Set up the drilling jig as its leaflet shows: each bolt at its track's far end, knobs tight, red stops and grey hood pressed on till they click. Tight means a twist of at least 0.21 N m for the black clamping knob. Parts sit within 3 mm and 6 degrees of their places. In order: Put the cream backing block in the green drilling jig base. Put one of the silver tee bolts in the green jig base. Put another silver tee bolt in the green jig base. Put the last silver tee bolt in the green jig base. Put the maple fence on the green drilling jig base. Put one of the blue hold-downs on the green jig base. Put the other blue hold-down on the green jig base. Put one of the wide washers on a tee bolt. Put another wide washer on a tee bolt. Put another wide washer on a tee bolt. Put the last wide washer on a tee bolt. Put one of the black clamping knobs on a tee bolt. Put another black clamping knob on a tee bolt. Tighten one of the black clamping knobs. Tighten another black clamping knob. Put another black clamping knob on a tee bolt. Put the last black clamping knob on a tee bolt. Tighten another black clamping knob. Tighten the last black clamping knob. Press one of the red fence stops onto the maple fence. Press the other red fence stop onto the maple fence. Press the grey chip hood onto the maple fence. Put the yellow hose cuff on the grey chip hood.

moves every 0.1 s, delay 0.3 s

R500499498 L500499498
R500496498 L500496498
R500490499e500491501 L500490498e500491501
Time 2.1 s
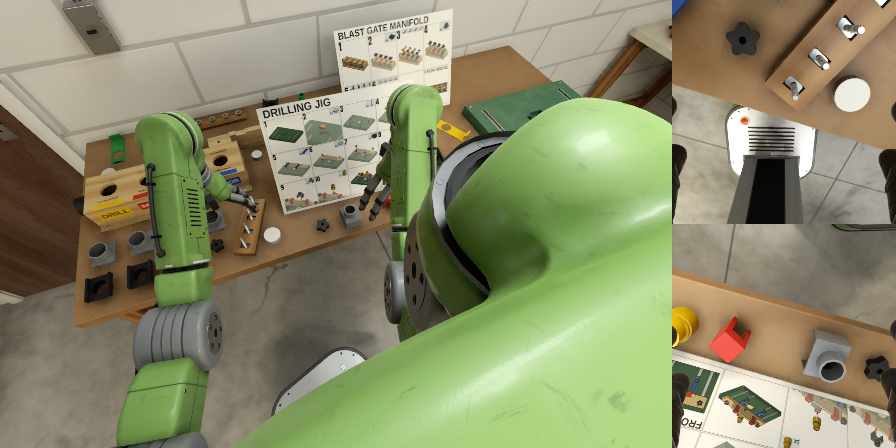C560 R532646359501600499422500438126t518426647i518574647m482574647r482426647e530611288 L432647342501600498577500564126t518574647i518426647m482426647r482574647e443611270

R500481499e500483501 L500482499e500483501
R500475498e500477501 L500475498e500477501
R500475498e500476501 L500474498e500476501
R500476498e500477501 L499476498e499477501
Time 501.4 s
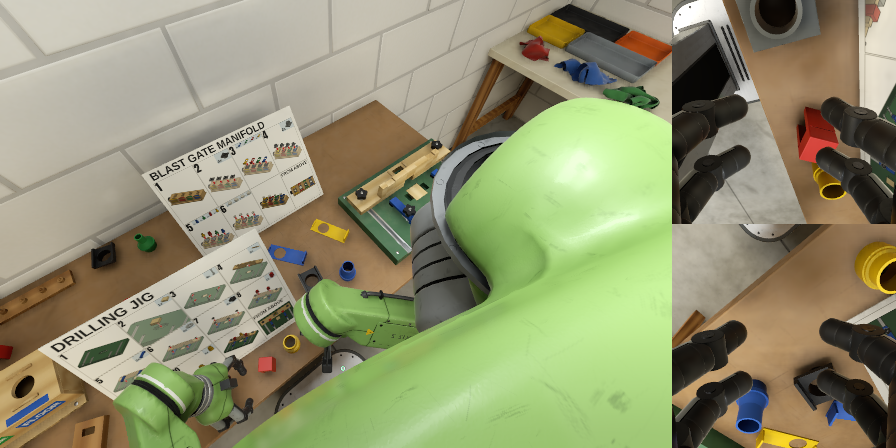C559 R495670287499599514400500497044t519470646i518530647m482530646r482470646e574619277 L446677256516599506461500592044t518530646i518470646m482470646r482530647e470627184

B511567500
B511565501
B510563501
B510561500
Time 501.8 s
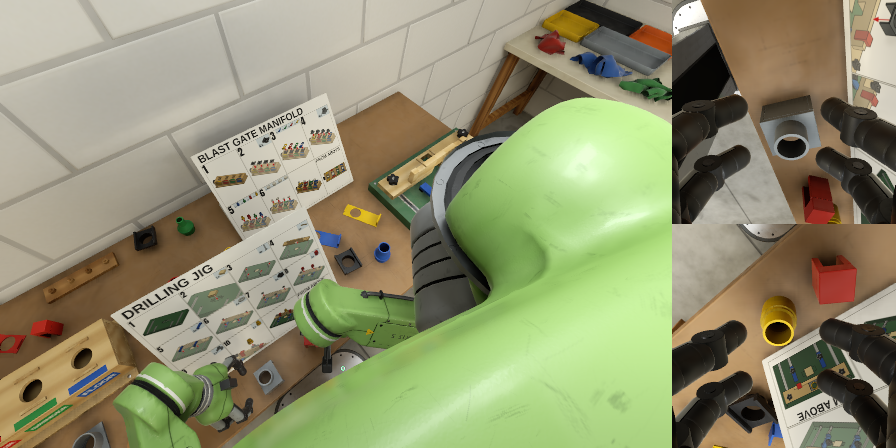C559 R495670287499599514400500497044t519470646i518530647m482530646r482470646e570619275 L446677256516599506460500592044t518530646i518470646m482470646r482530647e466627182

B510559500
B509557500
B508554500
B508551500
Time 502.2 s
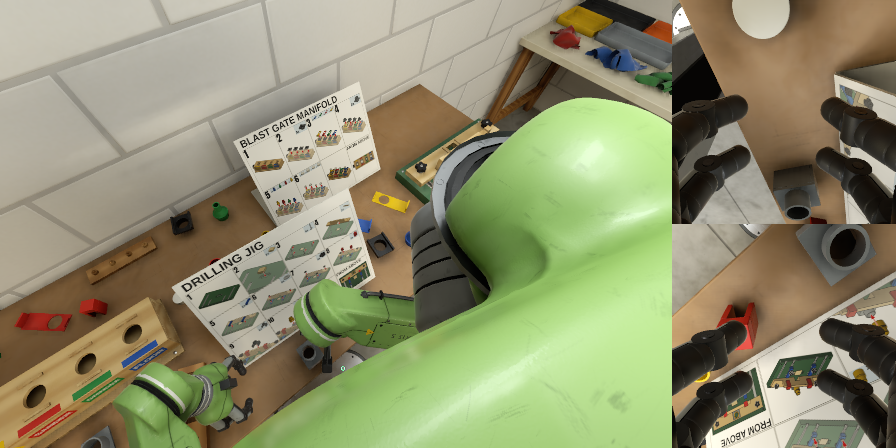C559 R495670287499599514400500497044t519470646i518530647m482530646r482470646e571619275 L446677257516599506460500592044t518530646i518470646m482470646r482530647e467627182

B508549500
B508546500
B507542500
B506538501
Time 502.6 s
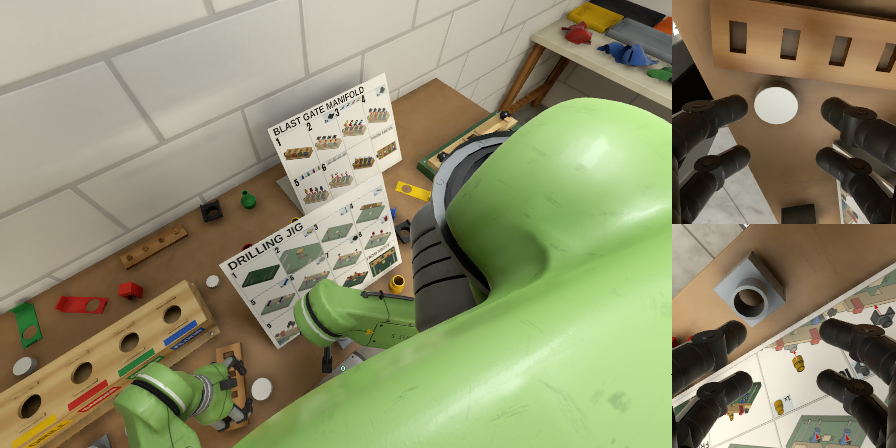C559 R495670287499599514400500497044t519470646i518530647m482530646r482470646e573619277 L446677257516599506461500592044t518530646i518470646m482470646r482530647e469627183

B506535500
B505532500
B504528500
B504524500
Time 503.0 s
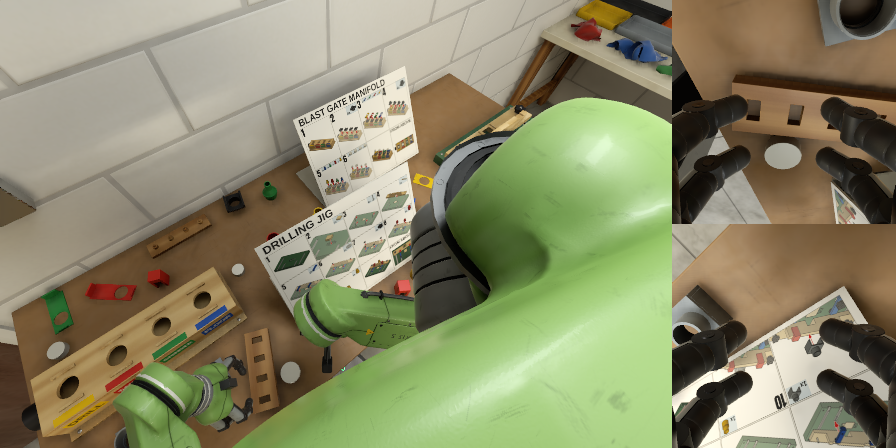C559 R495670287500599514400500497044t519470646i518530647m482530646r482470646e573619276 L446677257516599506461500592044t518530646i518470646m482470646r482530647e469627183

B504520500
B503516500
B502512500
B501509500
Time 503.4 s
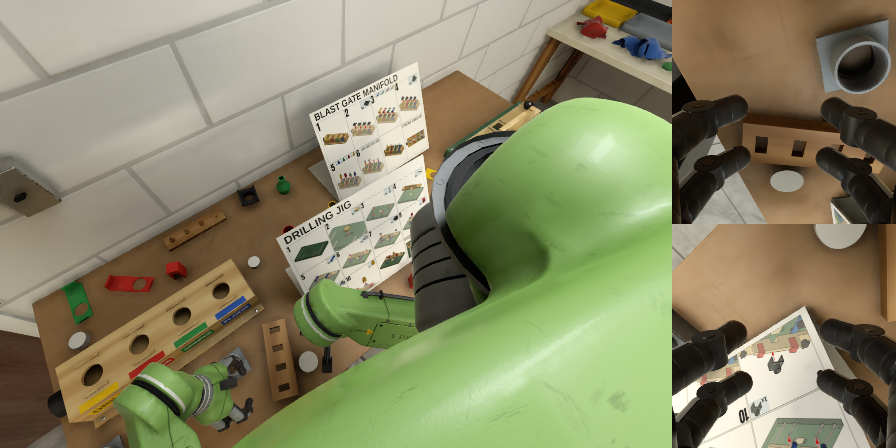C559 R495670287499599514400500497044t519470646i518530647m482530646r482470646e572619276 L446677257516599506461500592044t518530646i518470646m482470646r482530647e468627183

hold
hold
hold
hold
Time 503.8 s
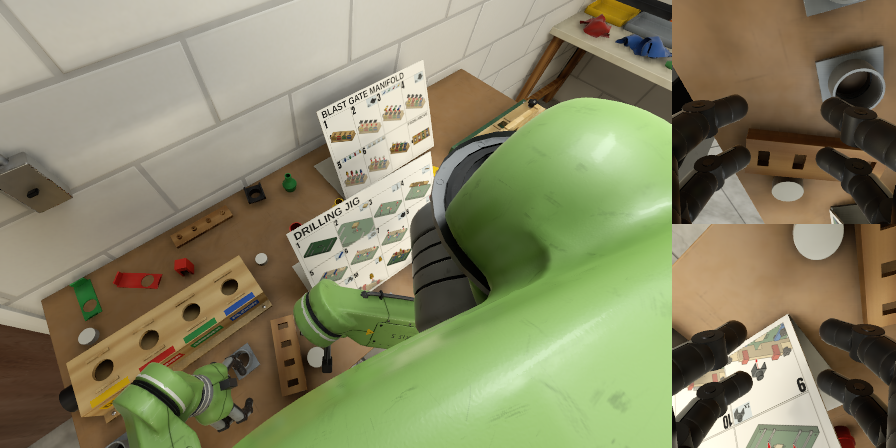C559 R495670287500599514400500497044t519470646i518530647m482530646r482470646e571619275 L446677256516599506461500592044t518530646i518470646m482470646r482530647e467627182

hold
hold
hold
L491500511500494499500
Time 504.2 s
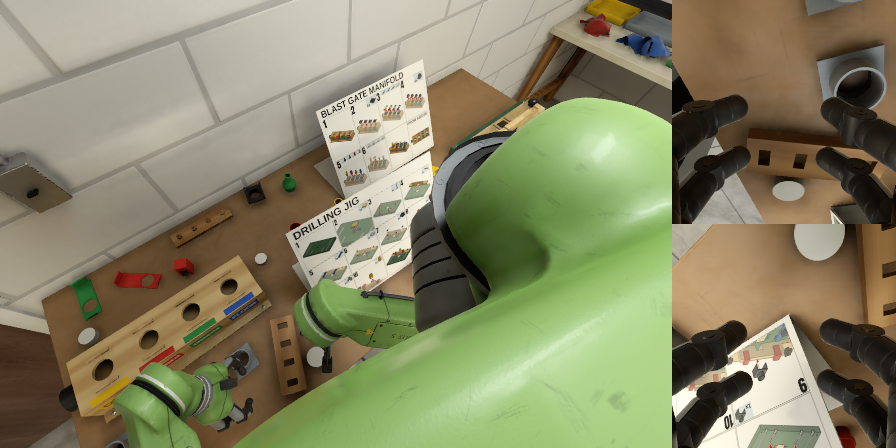C559 R494670287499599513400500497044t519470646i518530647m482530646r482470646e570619275 L445677256516599506460500592044t518530646i518470646m482470646r482530647e466627182

L482500524501486499500
L473500536501479498500
L468500544501475498500
L464499549501473498500
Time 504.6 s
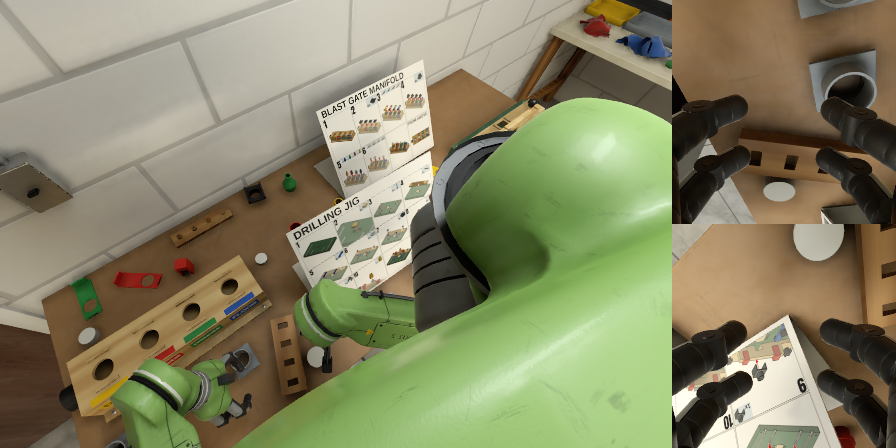C559 R495670287499599514400500497044t519470646i518530647m482530646r482470646e570619275 L443677260516598508455500589044t518530646i518470646m482470646r482530647e466628184

L463498549502472499500
L462498550503471499500
L463498550503471499500
L463499550503471499500
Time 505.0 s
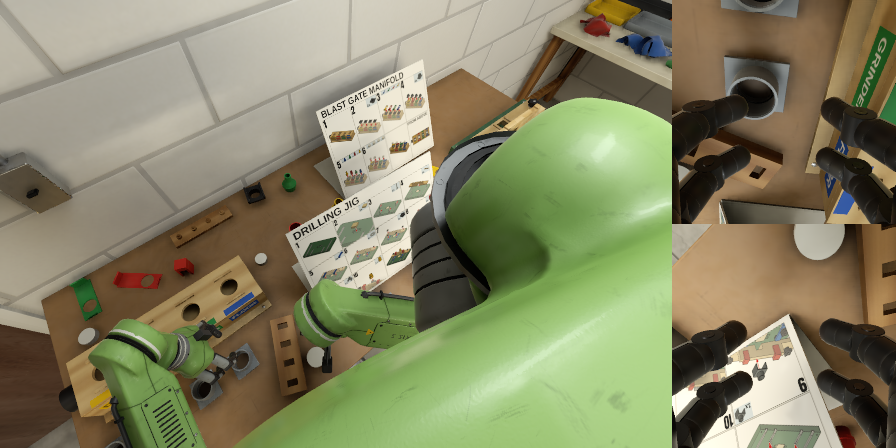C560 R495670287499599513400500497044t519470646i518530647m482530646r482470646e570619275 L427677280514598516423501563044t518530646i518470646m482470646r482530647e458635207

L465500549503471500500
L465500549504471500500
L466499549504472501500
L466499549504472501500
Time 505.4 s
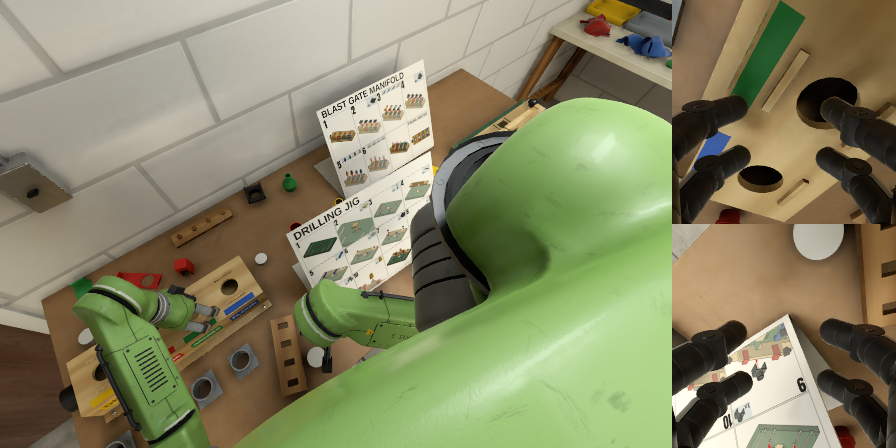C559 R495670287499599514400500497044t519470646i518530647m482530646r482470646e571619275 L413676299509597523405502531044t518530646i518470646m482470646r482530647e449637221

L467500548504472501500
L470503541503475501500
L476507533503480501500
L486512520502487501500
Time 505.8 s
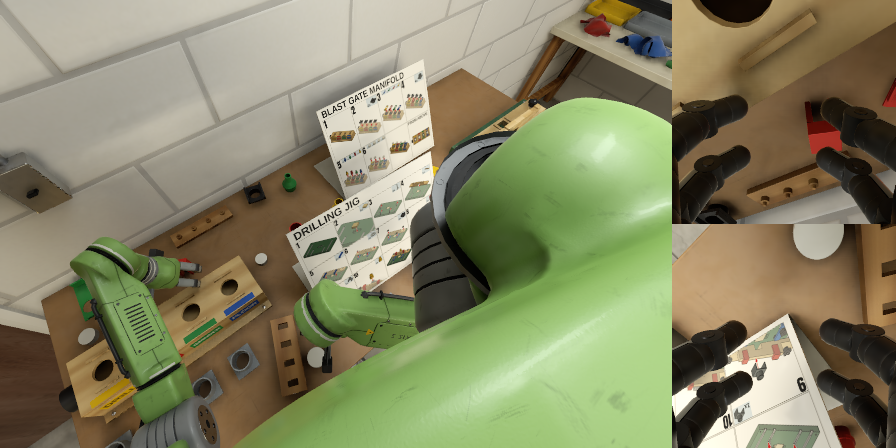C560 R495670287499599513400500497044t519470646i518530647m482530646r482470646e571619275 L398676319499596528401502490044t518530646i518470646m482470646r482530647e439636237

L494514509502494501500
L499510502
L500504499501500501500
hold
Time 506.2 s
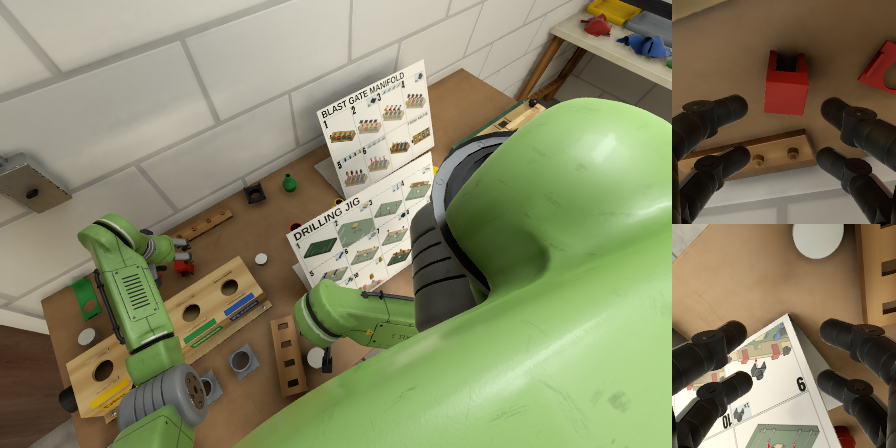C560 R495670287499599513400500497044t519470646i518530647m482530646r482470646e571619274 L388681331491595529406502465044t518530646i518470646m482470646r482530647e433632249

L501500499
hold
hold
hold
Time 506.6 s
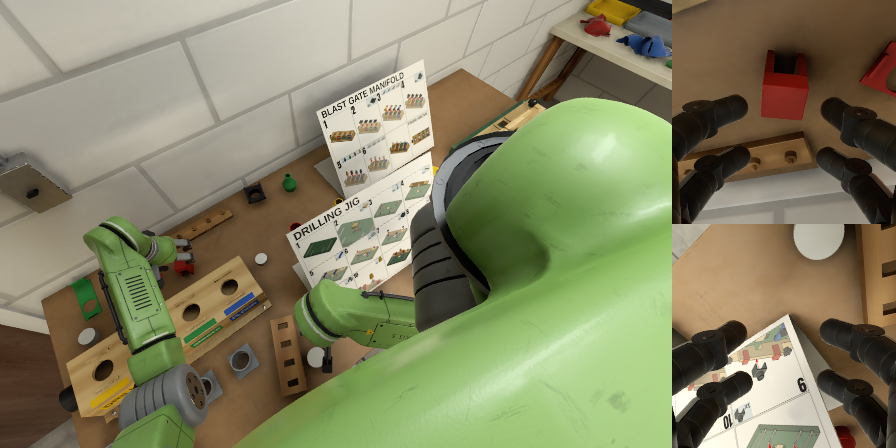C560 R495670287499599513400500497044t519470646i518530647m482530646r482470646e571619275 L388682332490595529406501465044t518530646i518470646m482470646r482530647e433632249

hold
L501498498
L501497498
L501497498
hold
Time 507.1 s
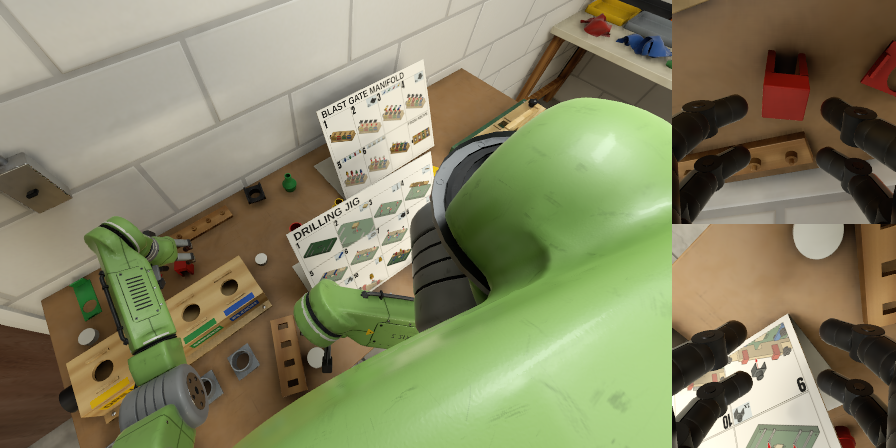C560 R495670287499599513400500497044t519470646i518530647m482530646r482470646e571619274 L388682331490595530406501465044t518530646i518470646m482470646r482530647e433633249

L500499499
hold
hold
L499505502500503500500
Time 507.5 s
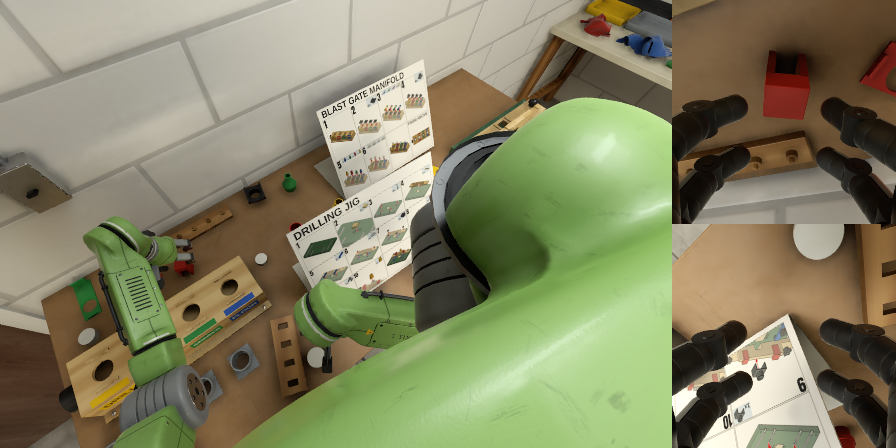C560 R495670287499599513400500497044t519470646i518530647m482530646r482470646e571619274 L388681331490595530406501465044t518530646i518470646m482470646r482530647e434633248

L497514508500507500500
L496518509500507500500
L497515505500504500500
L499509501
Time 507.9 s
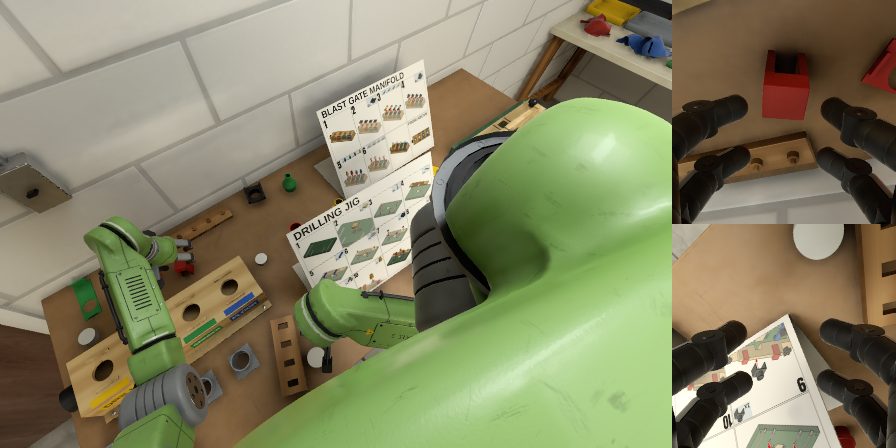C560 R495670287499599513400500497044t519470646i518530647m482530646r482470646e571619275 L388684333491595530405501469044t518530646i518470646m482470646r482530647e432632250

hold
hold
hold
Lt500495500i500505500m500506500r500494500
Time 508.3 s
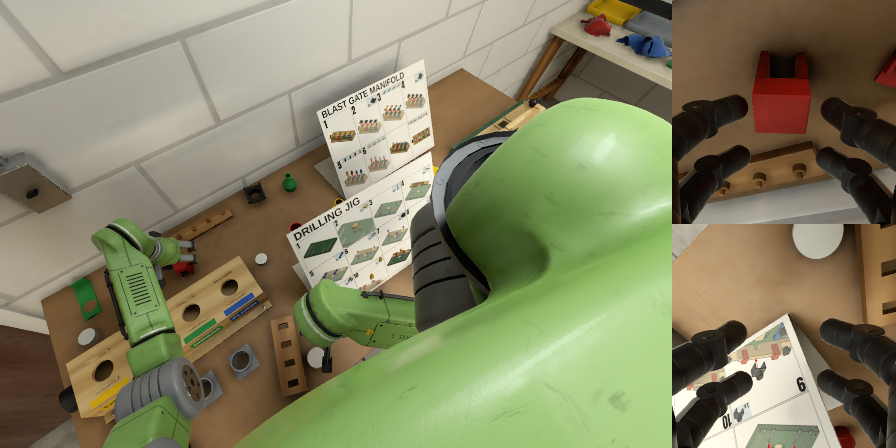C560 R495670287499599513400500497044t519470646i518530647m482530646r482470646e571619274 L387689334493595530404501473044t518530646i518470646m482470646r482530647e432632251

Lt500489500i500511500m500511500r500489500
Lt500496500i500507499m500507499r500493499
Lt500485495i500522492m500522492r500478492
Lt500475489i500536483m500535483r500464482
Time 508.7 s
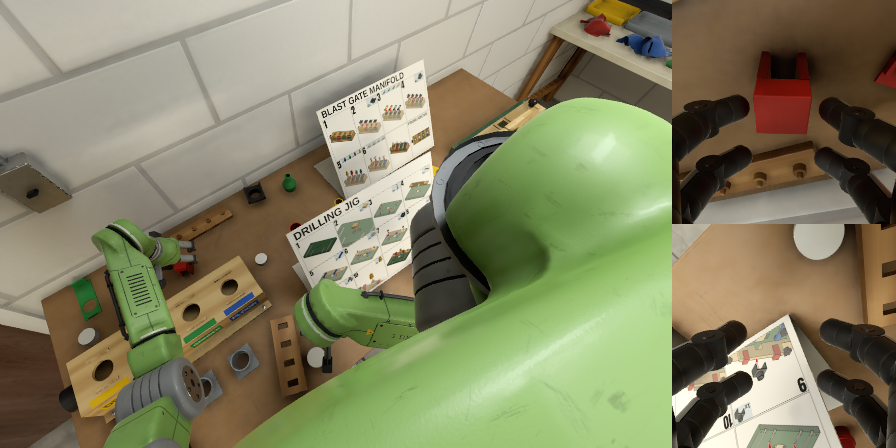C560 R495670287499599513400500497044t519470646i518530647m482530646r482470646e571619275 L387689335493595530404501473039t518527646i518472646m482473646r482527647e432632251

Lt500469484i500541477m500538478r500462477
Li500540478m500524486r500476486
Lt500469485i500540479m500523487
Lt500471487i500539480m500522488r500478488
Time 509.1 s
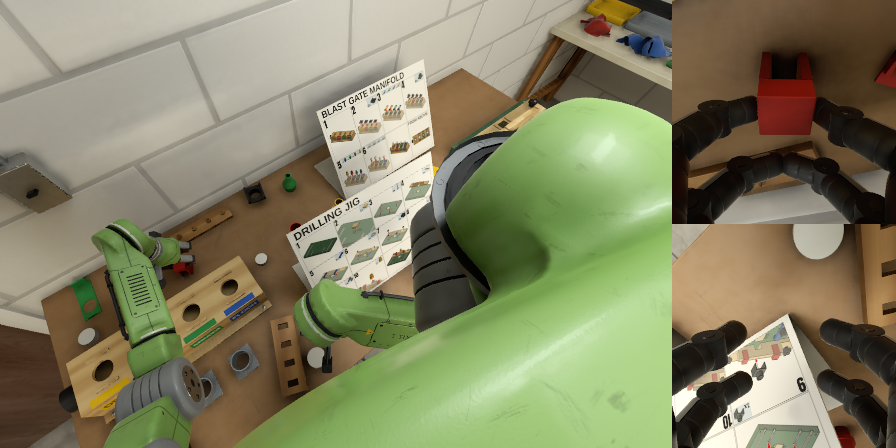C560 R495670287499599513400500497044t519470646i518530647m482530646r482470646e571619274 L387689334493595530404501473025t518521646i518480645m482495639r482505639e432632251

Lt500472487i500538480m500521488r500479488
Lt500476489i500536482m500518490r500482490
R499499499500493500500 L501493499t500478491i500533485m500515492r500485492
R498498499500483500500e502505499 L501483498t500480492i500530487m500512494r500487494
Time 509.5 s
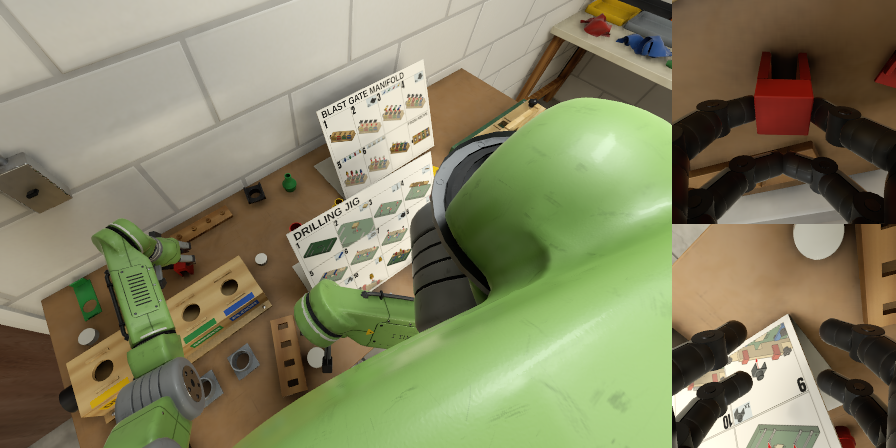C560 R495670287499599513400500497044t519470646i518530647m482530646r482470646e571619274 L387689334493595530404501473025t518520645i518479645m482495640r482505640e432632251

R497496498500472500500 L501470498t500481492i500529488m500511494r500488494
R496495497500464500500 L501460498t500481493i500527489m500510495r500490495
R495495497500460500500 L505457493500504500500t500482494i500526490m500509496
R494496498500458500500 L513462482500510500500t500483494m500508496r500491496
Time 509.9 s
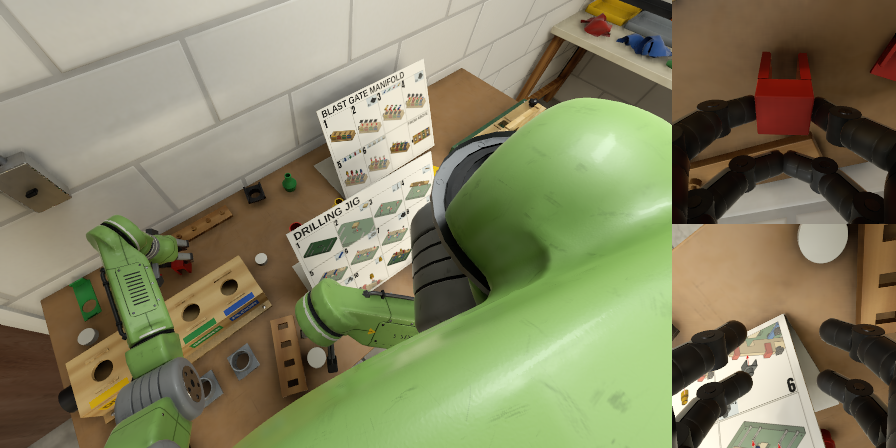C560 R494669287497599513402500481044t519470646i518530647m482530646r482470646e571618274 L387683334492595530404501473026t518520646i518479646m482495641r482505641e432631251

R493496498500458500500 L522473468500518500500i500524491m500507497r500492497
R493495497501458501500 L530484456499525500500t500485494i500522492m500506497r500494497
R494495497501457501500 L535491449499529500500t500486495i500520493m500504498r500496498
R494495498500457500500 L538492448499531499500t500488496i500518494m500502499r500498499
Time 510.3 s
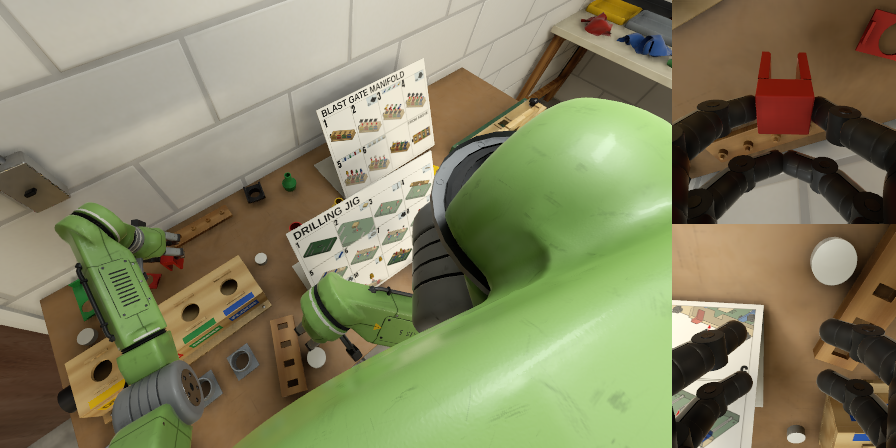C560 R493667287491599509429500429044t519470646i518530647m482530646r482470646e572618272 L391667329495595532402501482026t518521646i518479646m482494641r482506641e432630249

R494495499500458500500 L538492448499531499500m500501499
R494495500500458500500 L537493448499531499500t500489496i500517495m500501500r500499500
R494495500501458500500 L537494448499531499500i500516495m500501500
R493496499501459500500 L536493450499530499500
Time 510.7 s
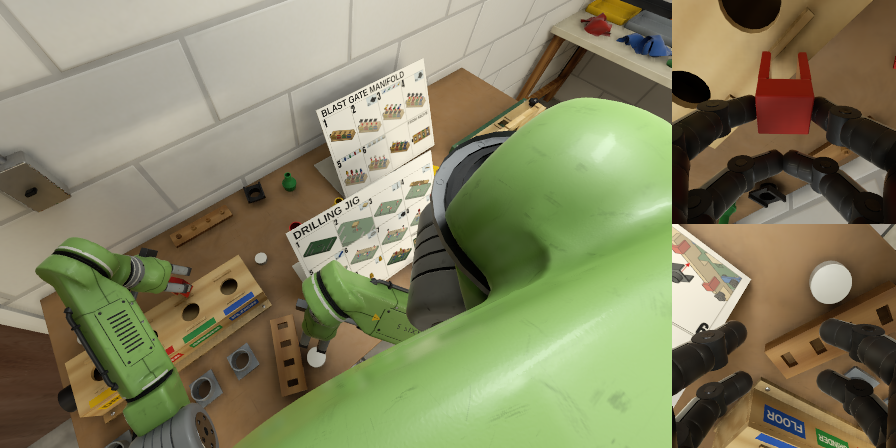C559 R490665287487599502484499401044t519470646i518530647m482530646r482470646e570618267 L406662310507595531403500523026t518521646i518478646m482493642r482506642e440634235

R494496499500463500500 L533493456499526499500i500516495r500499499e523481466
R495497499500470500500 L528494465499522500500t500490497i500515496m500501500r500500499e520478471
R496498499500479500500 L521496475499516500500m500499500r500501500
R498499500500487500500 L513498484499510499500i500514496
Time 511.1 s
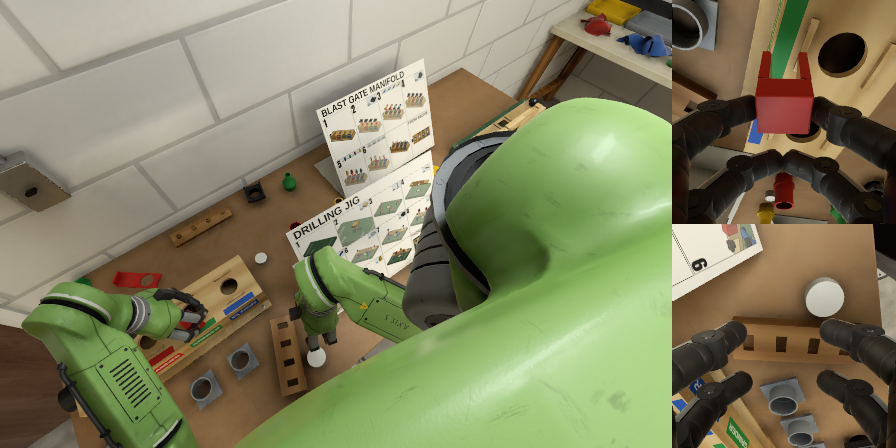C559 R487663288488599494542500409044t519470646i518530647m482530646r482470646e565619265 L421659289519595525421500562027t518521646i518478646m482493642r482507642e450632219

R499498501500493501500 L506499492499505499500
Re493526503 L502500497t500491497
R500500500500500500500 Li500513496r500501501
hold
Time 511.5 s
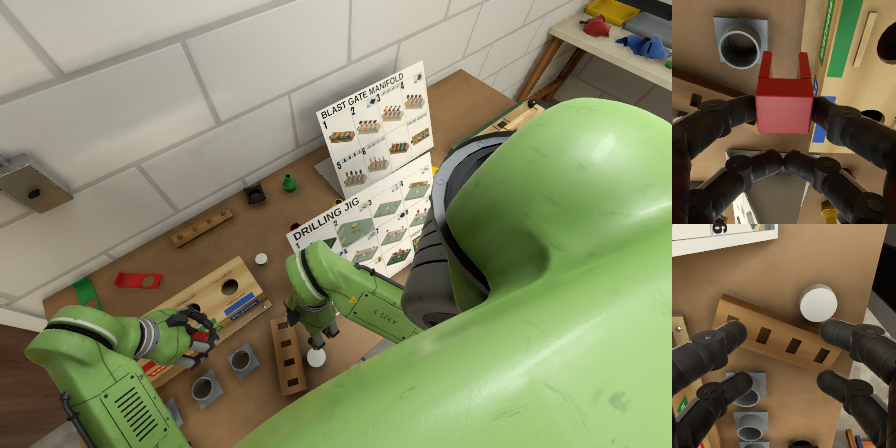C559 R485664289490599491566500425044t519470646i518530647m482530646r482470646e560618265 L429659280524595520435500576027t518521646i518478647m482492642r482508642e457627209

R500500499
hold
hold
L500501500
hold
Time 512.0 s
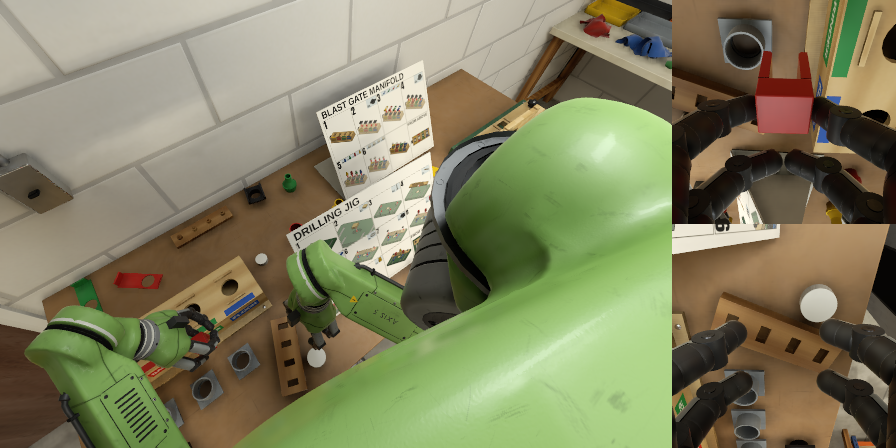C559 R485664288490599491566500425044t519470646i518530647m482530646r482470646e560618265 L430659280524595520436501577027t518521646i518478647m482492642r482509643e457626209

L500500500500501500500
hold
hold
R500497500 L500497500 B500499500
B497495500
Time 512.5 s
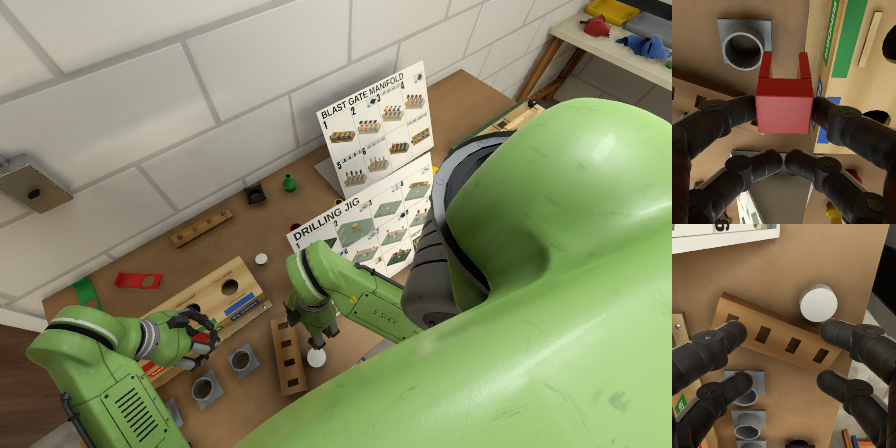C559 R485664288490599491566500425044t519470646i518530647m482530646r482470646e560618265 L430659280525595519436501577027t518521646i518478647m482492642r482509643e457627209

B493487500
B488477500
R505500500 B484467499
B480459499
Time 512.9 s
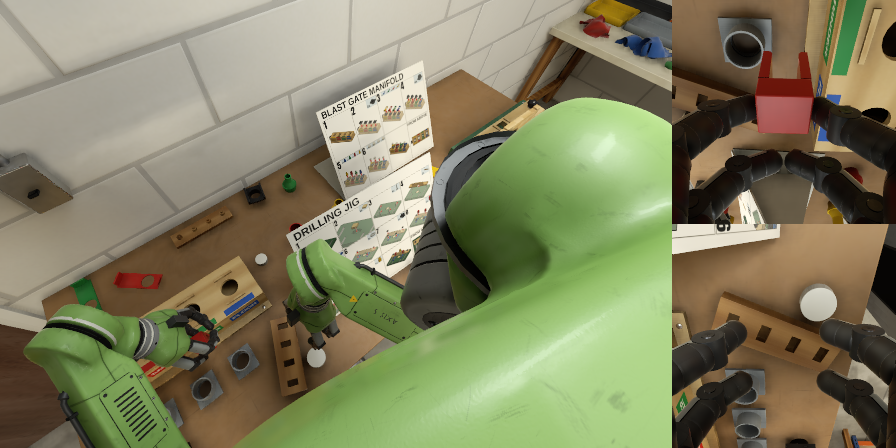C559 R486663289490599491566500425044t519470646i518530647m482530646r482470646e563618265 L430659280525595519436501577027t518521646i518478647m482492642r482509643e460626209

B477452499
B474447499
B472443499
B470440499
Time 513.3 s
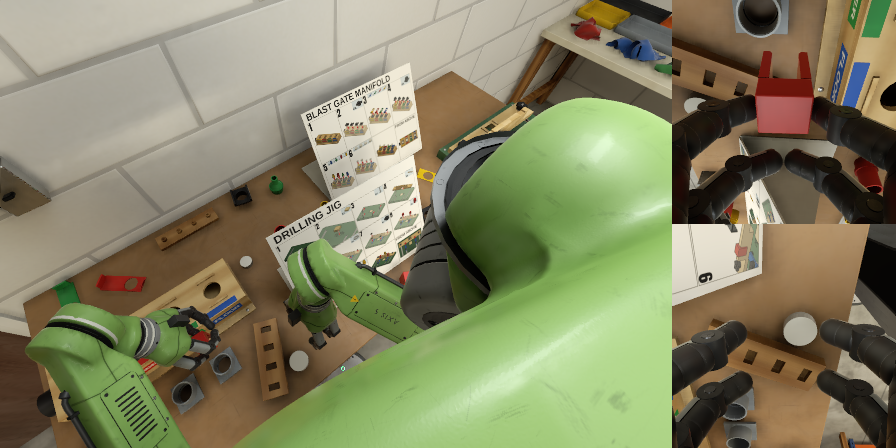C559 R486663289490599491566500425044t519470646i518530647m482530646r482470646e565618266 L431659280525595519436501577027t518521646i518478647m482492642r482509643e461626210

B469437499
B469437499
B470439499
B471442499
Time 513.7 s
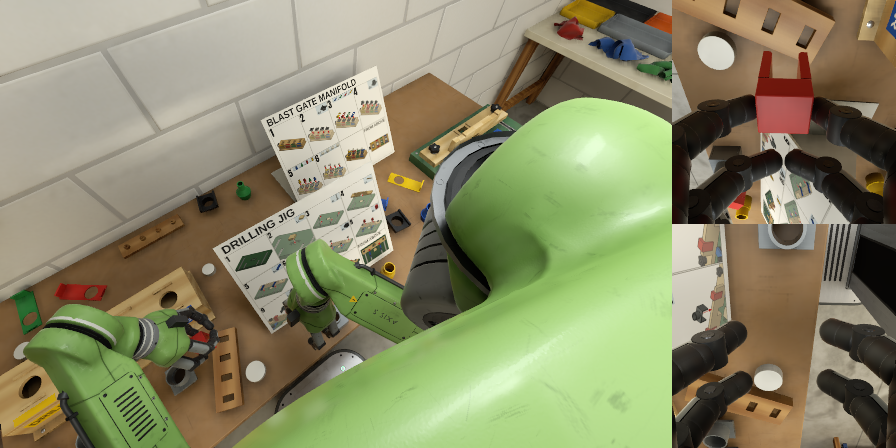C559 R485663288490599491566500425044t519470646i518530647m482530646r482470646e561618265 L430659280525595519436501577027t518521646i518478647m482492642r482509643e458626209

B473446499
Lm500499501 B475451499
B479458499
B483465499
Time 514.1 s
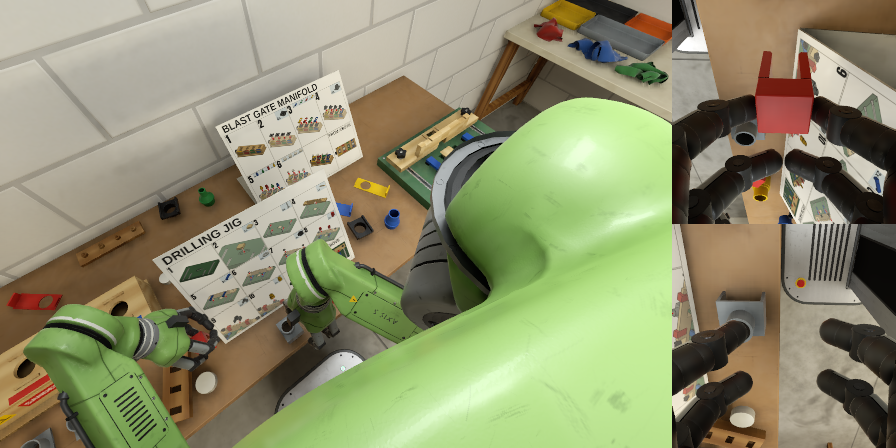C560 R485663288489599491566500425044t519470646i518530647m482530646r482470646e562618265 L429659280524595519436501577027t518521646i518478647m482492642r482509643e459626209

B488474499
Lt500492497i500512496m500499500r500501500 B492483500
hold
hold
